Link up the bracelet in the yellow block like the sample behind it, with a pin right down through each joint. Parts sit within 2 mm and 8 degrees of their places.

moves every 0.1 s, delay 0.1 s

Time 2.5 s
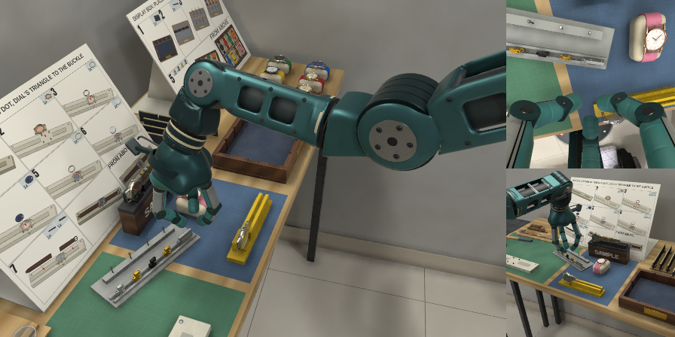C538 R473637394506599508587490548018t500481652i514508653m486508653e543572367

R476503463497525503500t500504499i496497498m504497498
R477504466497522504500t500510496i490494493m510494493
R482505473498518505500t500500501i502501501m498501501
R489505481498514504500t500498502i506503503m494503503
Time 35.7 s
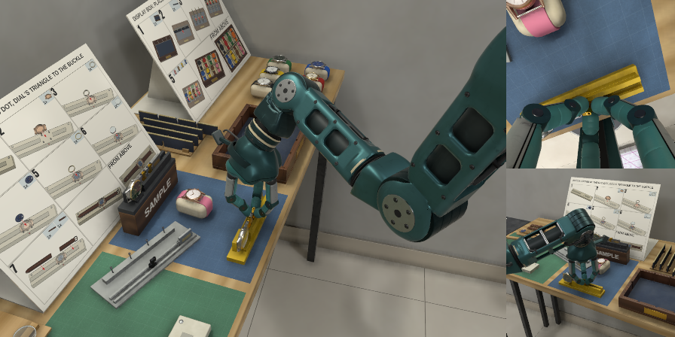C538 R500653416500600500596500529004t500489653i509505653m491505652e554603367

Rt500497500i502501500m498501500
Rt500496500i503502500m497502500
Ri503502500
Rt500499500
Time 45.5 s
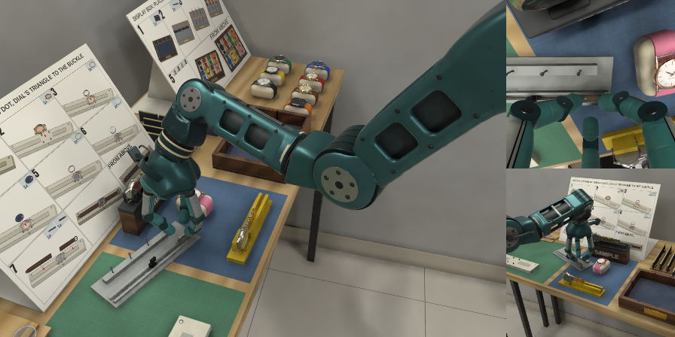C538 R467652404506600495593496537022t500481652i516509652m483510652e533594374

R500509500
R500508500
R500505500
R500502500
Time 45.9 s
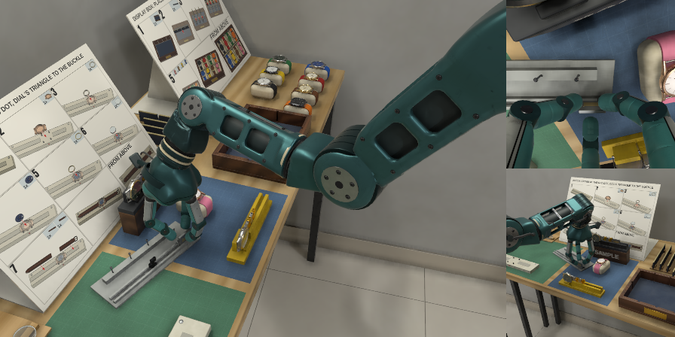C538 R467655404506600495593496537022t500481652i516509652m483510652e533594374

hold
R500500500t500502500i498499500m502499500
Rt500505500i496498500m504498500
hold
Rt500505500i496498500m504498500
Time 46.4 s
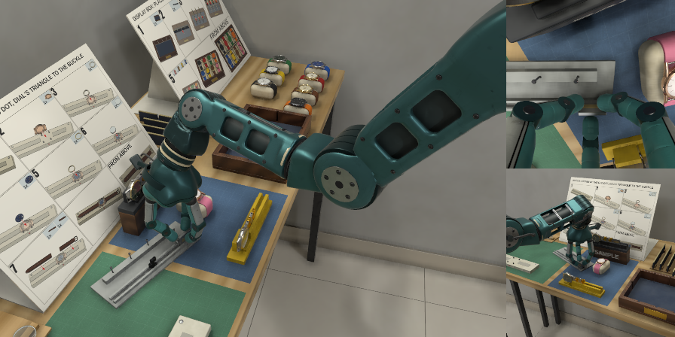C538 R467656404506600495593496537016t500484652i514508652m486508652e533594374

Rt500505500i496498500m504498500
Rt500505500i496498500m504498500
Rt500505500i496498500m502499500
Rt500499500i496497500m500500499
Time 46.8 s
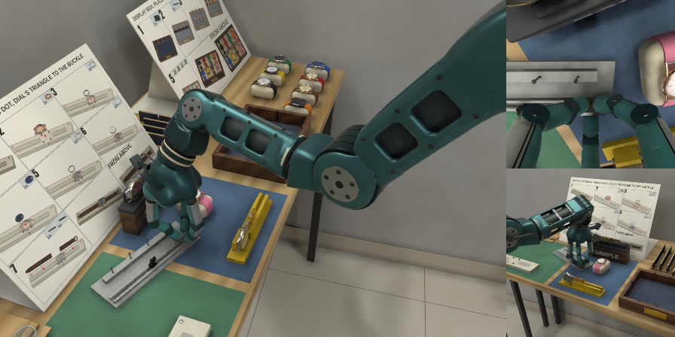C538 R467656404506600495593496537008t500489653i511506653m488507653e533594374

Ri495497500m500500499
hold
Rt500503499i497499498m503498498
Rt500505498i496498496m506496497
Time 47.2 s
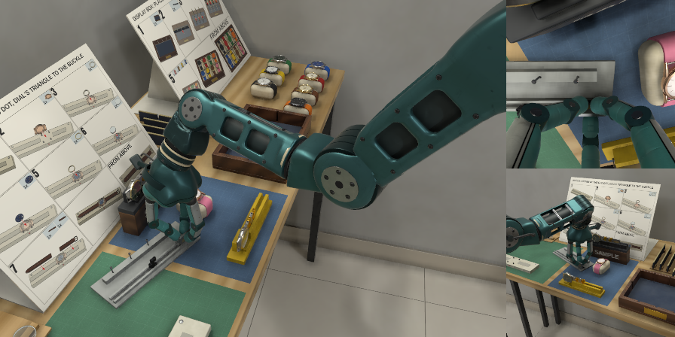C538 R467656404506600495593496537008t500488653i508504653m487508653e533594374

Ri496498497
hold
R501497500
R502494501500499500500
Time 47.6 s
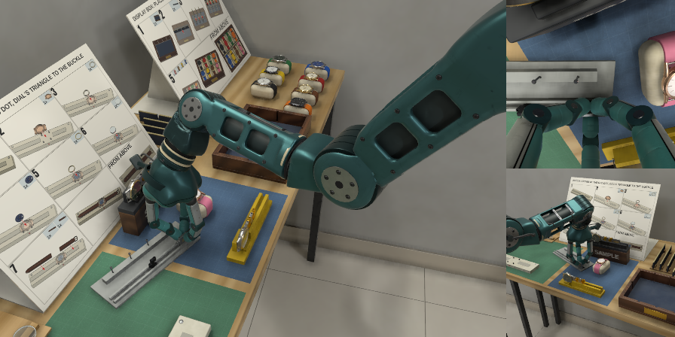C538 R467656404506600495593496537004t500491652i507504652m488507652e533594374

R505491503
R510488506500498500500
R519485511500495500500
R527484515500492500500
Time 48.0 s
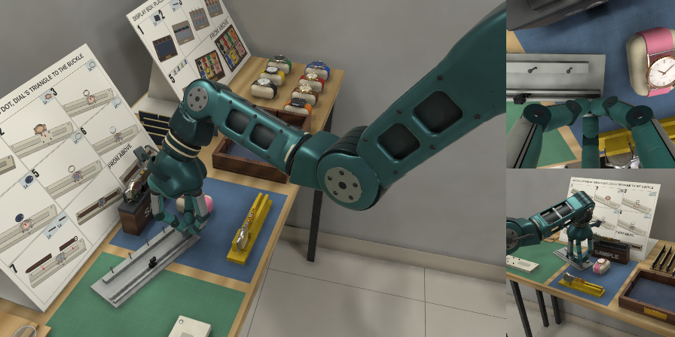C538 R469652405506600495592496538004t500491652i507504652m488507652e534595374

R535485519499489500500
R539487523499487499500
R542490524500487499500
R543495523500488499500
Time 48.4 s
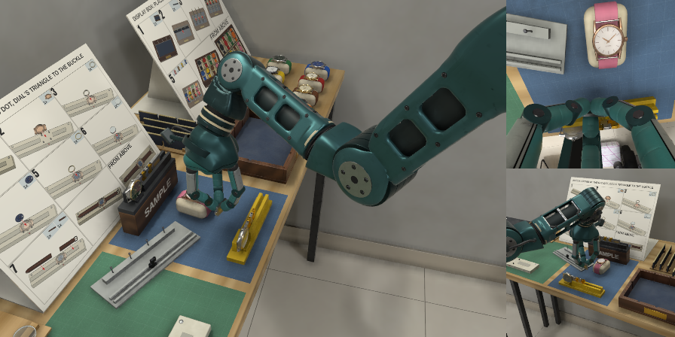C538 R485645415506600496584497554004t500491652i507504652m488507652e540596377

R537503519500489499500
R527509515500492499500
R515513509500496499500
R507512505
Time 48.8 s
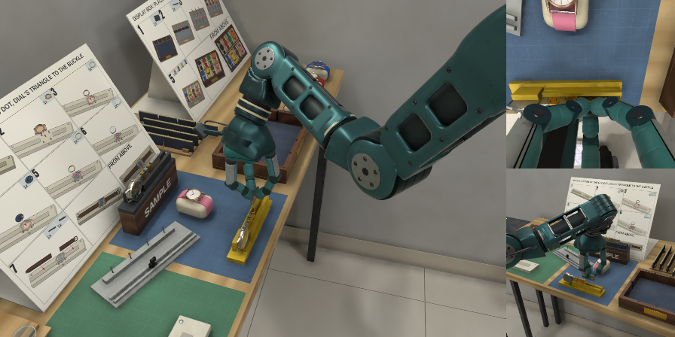C538 R499646422507600497576497565004t500491652i507504652m488507652e546597381

R502508502
hold
hold
hold
R500503498
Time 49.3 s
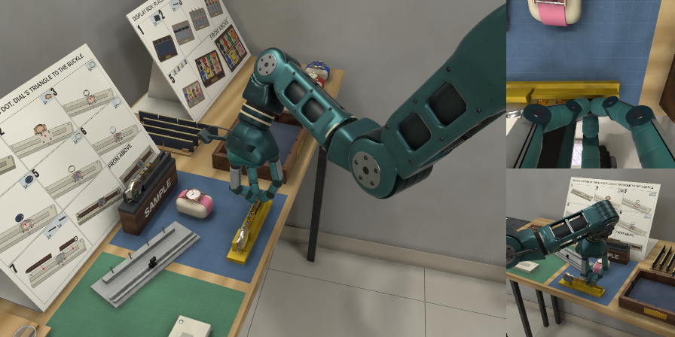C538 R501650423508600497575496566004t500491652i507504652m488507652e546596381

R499505496
R499504497
hold
hold
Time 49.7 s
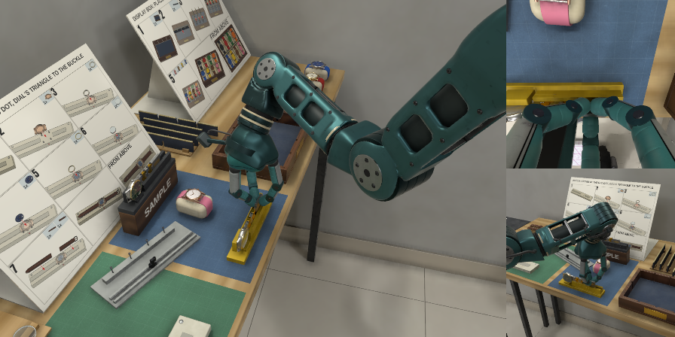C538 R500651422508600497575496566004t500491652i507504652m488507652e546597380

R500500500
hold
R500502500
R500503499
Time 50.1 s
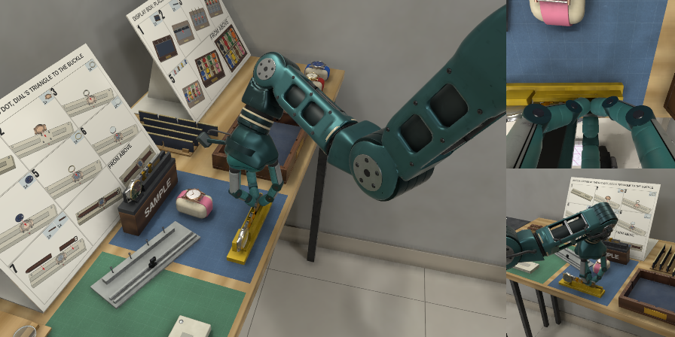C538 R500651422508600497575496566004t500491652i507504652m488507652e546597380

R499502498
R499502498
R500501498
R500501497
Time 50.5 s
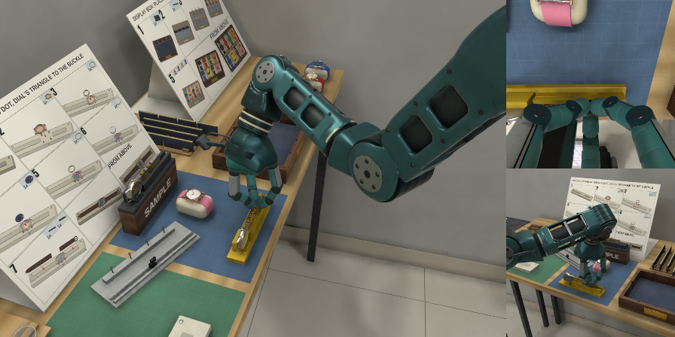C538 R500653421508600497575496566004t500491652i507504652m488507652e546597380

R499500496
R498500496
R499500497
hold
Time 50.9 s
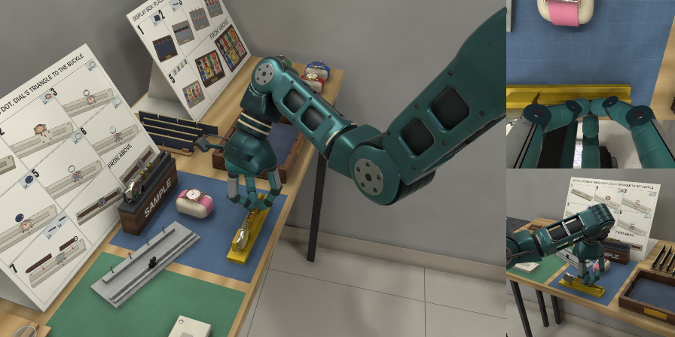C538 R500653420508600498575496566004t500491651i507504652m488507652e547597379

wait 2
Rt500501499i498499498m504498498
Rt500496500i503502499m501500499
Rt500491501i508504500m497502500
Rt500490501i509505501m496502500
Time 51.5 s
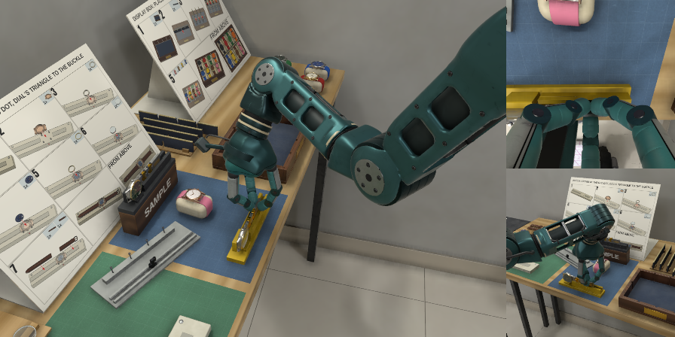C538 R500653420508600497575496566005t500490651i508504652m488507652e547598379

Rt500493501i509505501m495503500
Ri504503501m497502500
Rm499501500
hold
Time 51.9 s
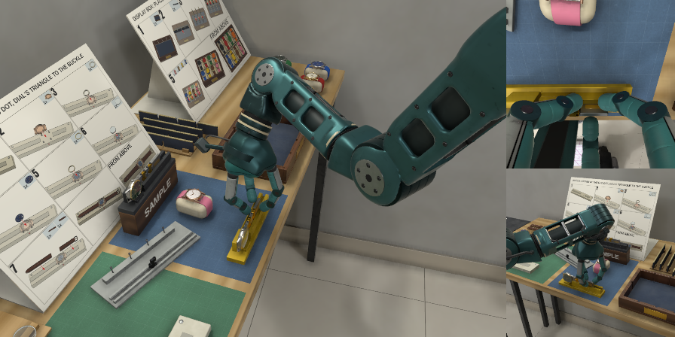C538 R500653420508600497575496566022t500481652i517510652m483510652e547598379

hold
hold
R500496500
R499491499
R496486497
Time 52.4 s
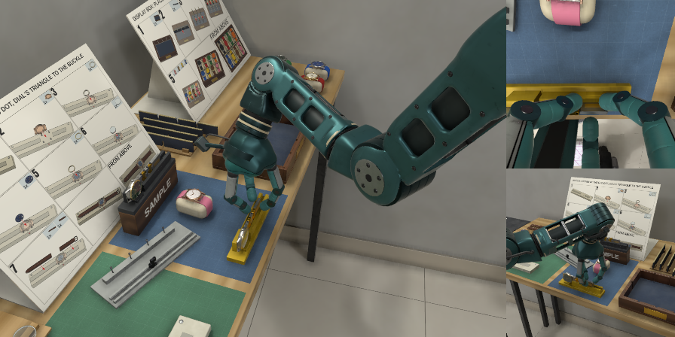C538 R500651420508600497575496566023t500480653i517510653m483510652e547598379

R492483494t500503500i497498500m502499500
R480484486500503501500t500502499i497498499m502499499
R468488477500507502500t500504499i495497498m504498499
R461493472501508502500t500503500i498499500m503498500
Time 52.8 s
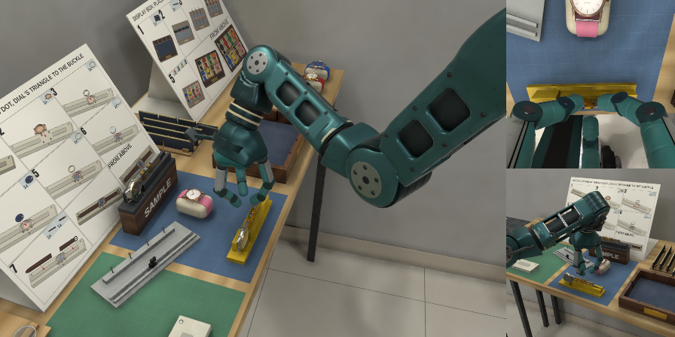C538 R493645415507600497577497563018t500483652i515509652m485509652e545597378

R459497470501508501500t500502499i497498498m503498499
R458501469501508502500t500500501i500500501m500500501
R459503469501508502500t500501499i498499499m501499499
R459504469501508502500t500502499i497499499m503499499
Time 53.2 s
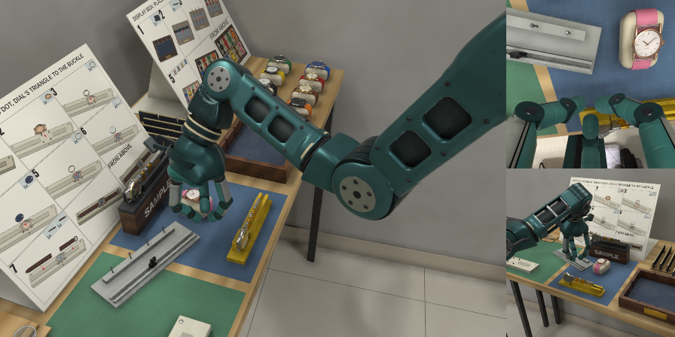C538 R476644402504600498585497553013t500485652i513507652m487508652e539597372

R458504469501508503500t500501500i499500500m501500500
R457505469501508503500t500501500i498499499m503499499
R457506470501507502500t500501500
R462507473501506502500t500499500i500500501m500500501
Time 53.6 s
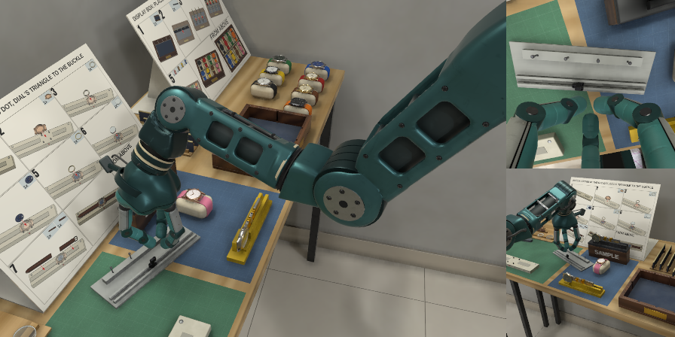C538 R460646391502600499590498544010t500486652i511506651m488507651e532596367

R469507477500505502500t500501500i499499500m501499500
R478508484t500499501i503501502m498501502
R486507492t500499501m498501501
R494505497
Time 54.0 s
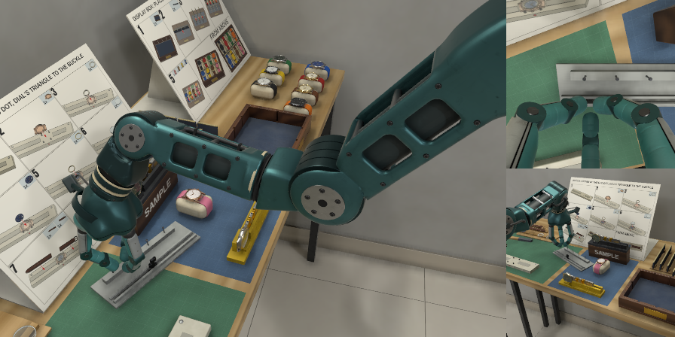C538 R445650380501600499593499537010t500486652i511506652m489506652e524592364

R498501499
hold
hold
R495501504
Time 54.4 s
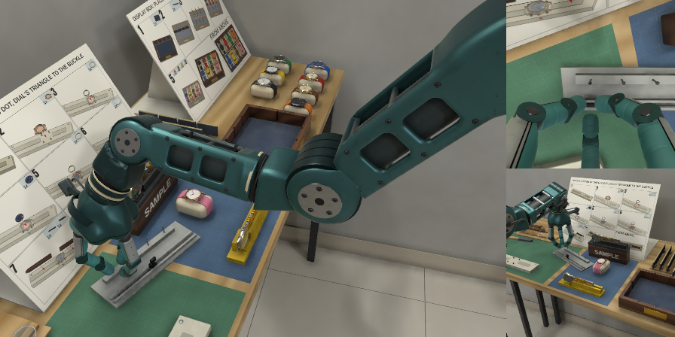C538 R444650380500600499593500537013t500485652i513507653m487507653e523591364

R490503508
R489505509
R491507507
R494508504
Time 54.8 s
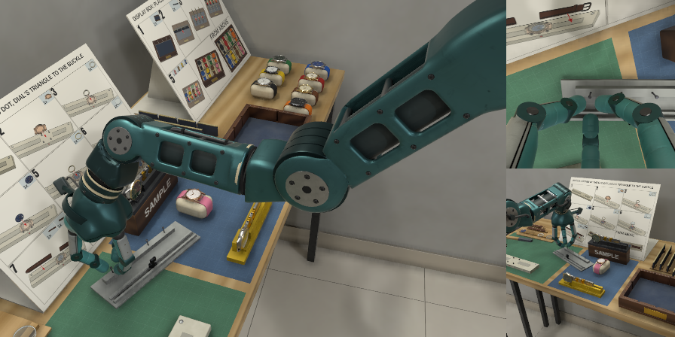C538 R440652382500600499593500537013t500485652i513507653m487507653e519588366

R498509501
R500507500
R500505500
R500503500
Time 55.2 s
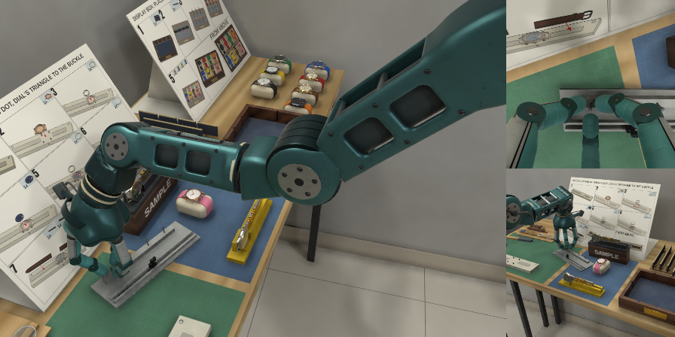C538 R439655383500600499593500538013t500485652i513507653m487507653e517586367

hold
hold
Rt500503500i497498500m503499500
Rt500505500i495497500m505497500
hold
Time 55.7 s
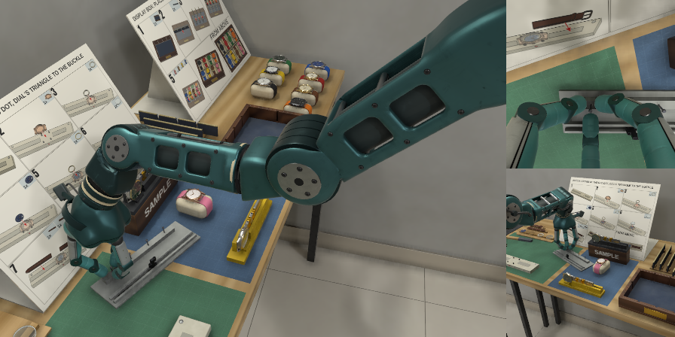C538 R439656383500600499593500538011t500486652i512507653m488507653e517586367

Rt500505500i495497500m505497500
Rt500505500i495497500m505497500
Rt500505500
Rt500502498i496498497m504498497
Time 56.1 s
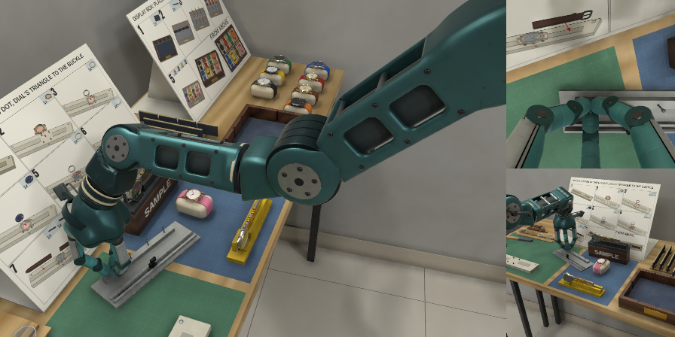C538 R439656383500600499593500538000t500492653i507504654m493504654e517586367

Rt500502498i495497496m505497496
hold
Rm504498498
Ri496498498
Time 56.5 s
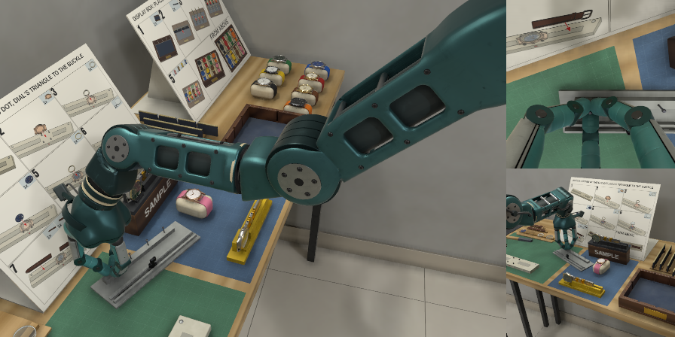C538 R439656383500600499593500538000t500492652i506504652m494504652e517586367

hold
hold
R500497500
R500494500
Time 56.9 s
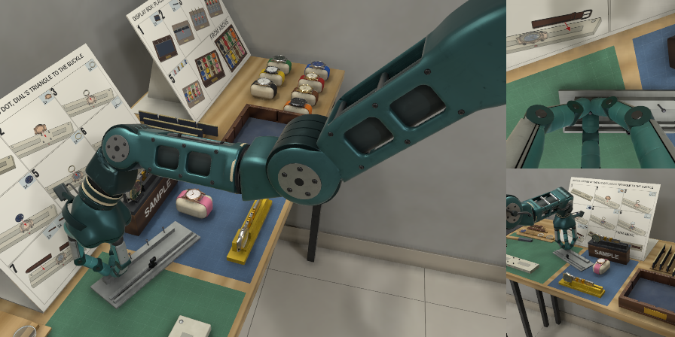C538 R439656383500600499593500538000t500492652i507504652m493504653e517586367

R502491501
R506488502
R515486506501501500500
R525485510
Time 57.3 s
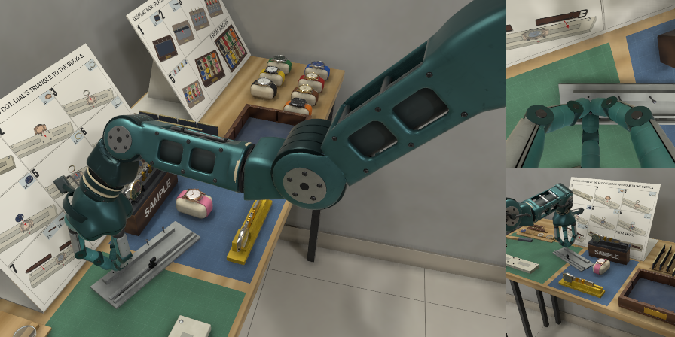C538 R441651384500600500593500537000t500492652i506504652m493504653e518588367

R536484515500502500500
R543483519
R548485520499502499500
R550488520499502499500
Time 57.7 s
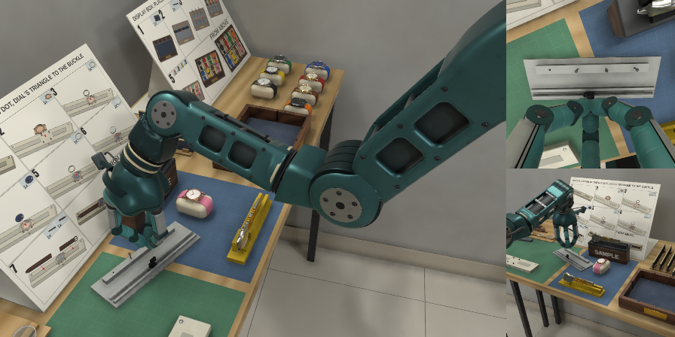C538 R455645390499600500594501535000t500492652i506504652m493504653e531595367

R552491520500502499500
R551494520500502499500
R552497520500502499500
R551500519500502499500
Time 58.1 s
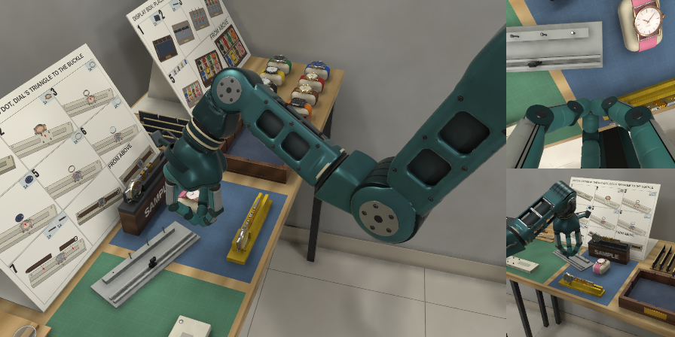C538 R479641399499600500595501532000t500492652i506504652m494504653e545601366

R544505517500502499500
R533510513
R521513508
R511513504
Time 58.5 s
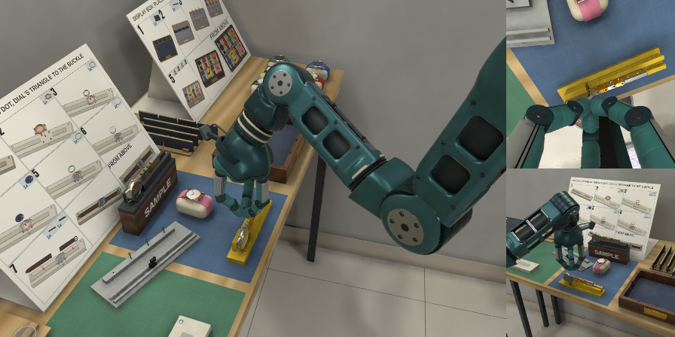C538 R497643406499600500595501530000t500492652i506504652m494504652e555604363

R504509502
R501503501
hold
hold
R498500501
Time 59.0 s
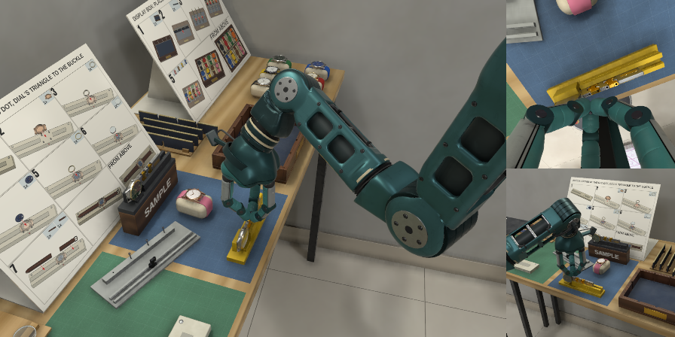C538 R498646406500600500595500530000t500492652i506504652m494504652e556604362

R496501503
R496502502
R498502501
R499501500
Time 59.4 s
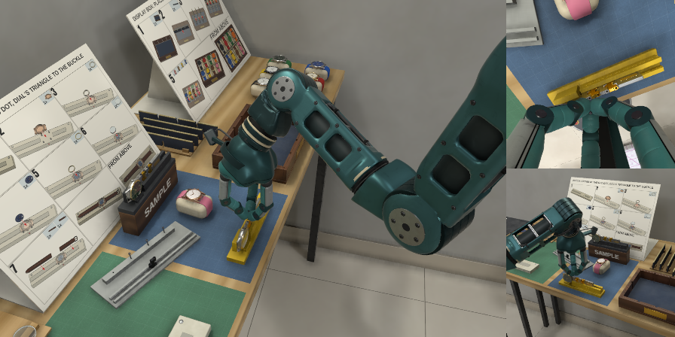C538 R497646407500600500595500530000t500492652i506504652m494504652e555604363

hold
R500500500
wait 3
R500501500
hold
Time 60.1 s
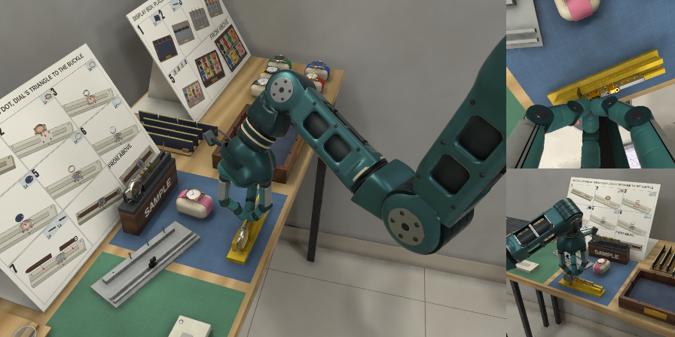C538 R497647407500600500595500530000t500492652i506504652m494504652e555604363

Ri497497498m503497498
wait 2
R500501500
R500503500e500503500
R500504500e500505500
Rt500503498i497497498m503497498
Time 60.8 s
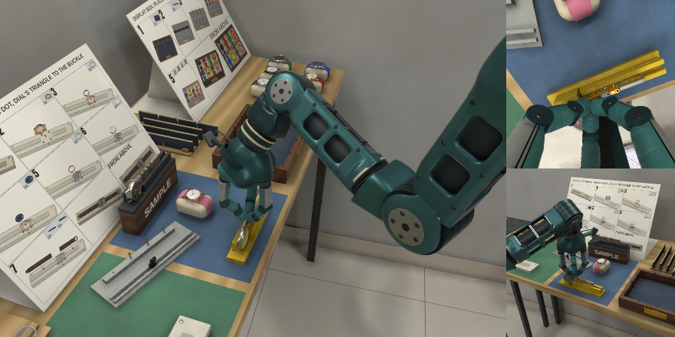C538 R497647407500600500595500530000t500492652i506504652m494504652e555604363

Ri497497498m503497498
Ri497497498m503497498
hold
hold
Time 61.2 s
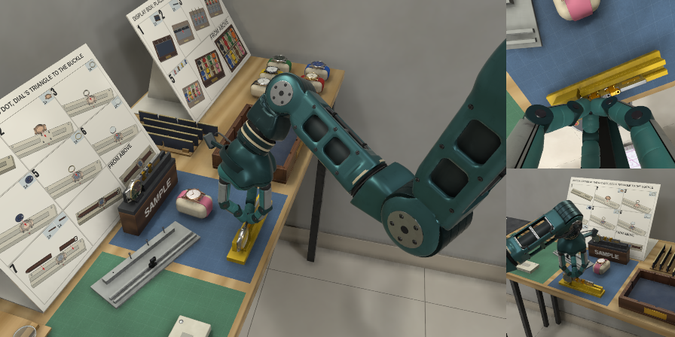C538 R497648407500600500595500530000t500492652i507504652m494504652e555605363

hold
R500501500
Ri497497498
R500501500i497497498
Rt500502499i497497498
Ri497497498
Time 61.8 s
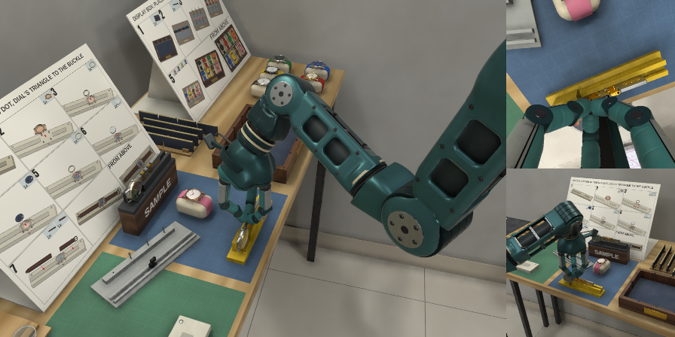C538 R497649407500600500595500530000t500492652i507504652m494504652e555605363

Ri497497498
Ri497497498
Ri497497498m503498498
R500502500i497497498m503498498
R500503500i497497498m503498498
Ri497497498
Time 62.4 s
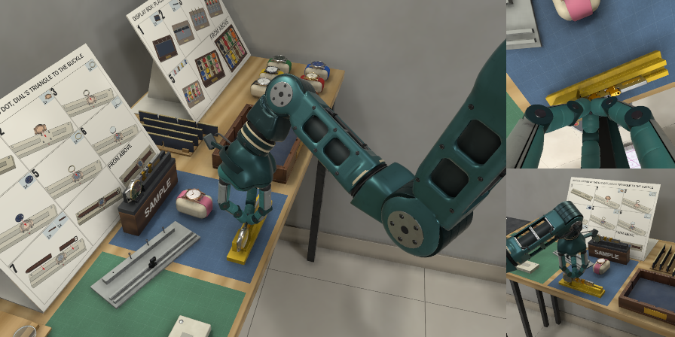C538 R497649407500600500595500530000t500492652i506504652m494504652e555605363

R501501500i498498498m502498498
Rt500501500i499499500m501499500
Rt500499500i501500500m499500500
Rt500498500i501501500m499501500
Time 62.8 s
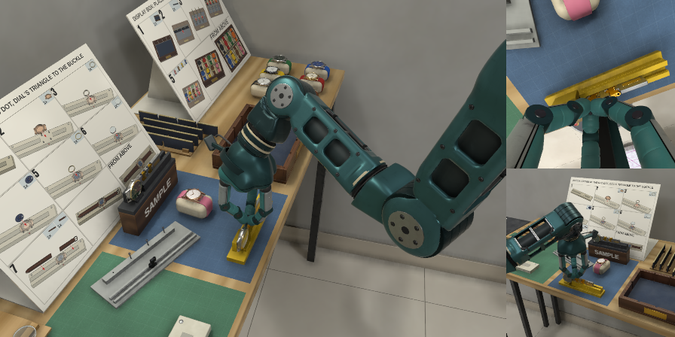C538 R497649407500600500595500530000t500492652i506504652m493504652e556605363

Rt500498500i502501500m498501500
Rt500497500i503502500m498501500
Rt500496500i506504501m495503500
Ri507504501
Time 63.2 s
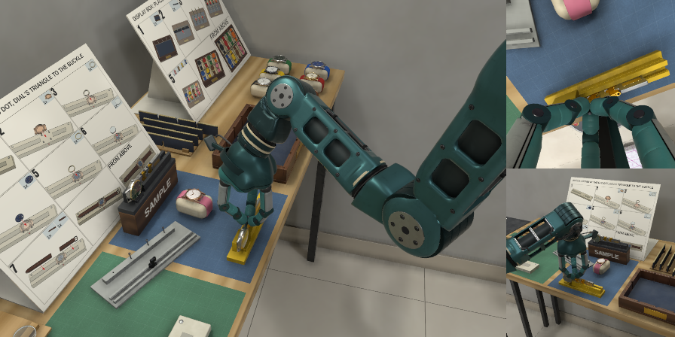C538 R497649407500600500595500530003t500489652i507504652m491505653e556605363

Ri507504501
Rt500499500
Ri504503501
hold
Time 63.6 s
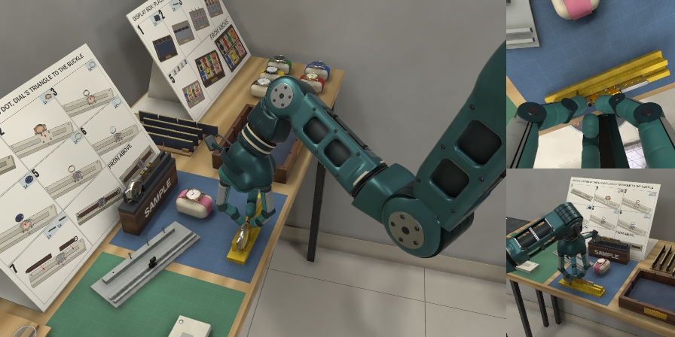C538 R497649407500600500595500530012t500486652i513507652m487507652e556605363

hold
hold
Ri501501501
R500499500
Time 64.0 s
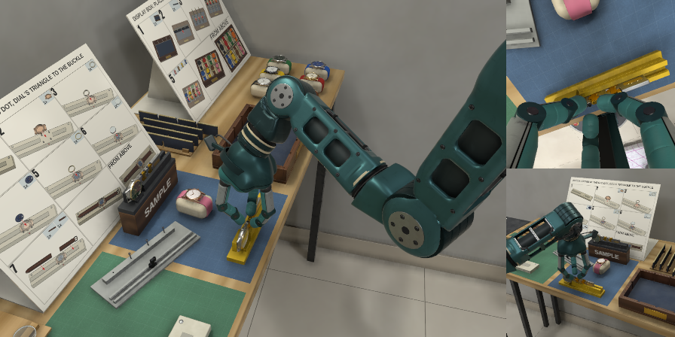C538 R497649407500600500595500530014t500486652i515509652m487507652e556605363

R499495500i500500501
R497491499i499499500
R493487497i498499500
R484486493i498499499
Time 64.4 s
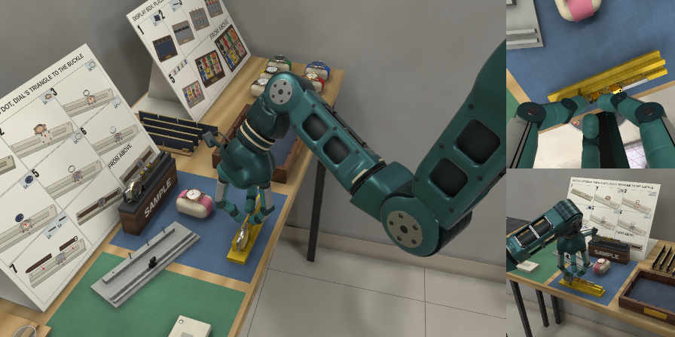C538 R496647407500600500595500530014t500486652i515509653m487507652e555605363

R468490487500499500500
R455496482500497500500
R449501481500497500500
R448504480500497500500
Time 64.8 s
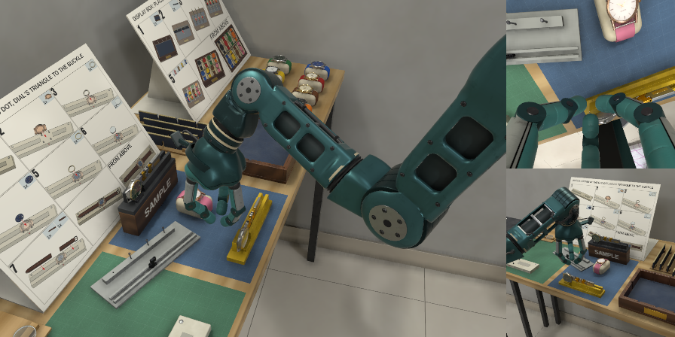C538 R482644401500600500595500532013t500486652i513508652m487507652e549603365

R449505479500497501500
R451506480500498501500
R456508482500498501500
R463509484500498501500
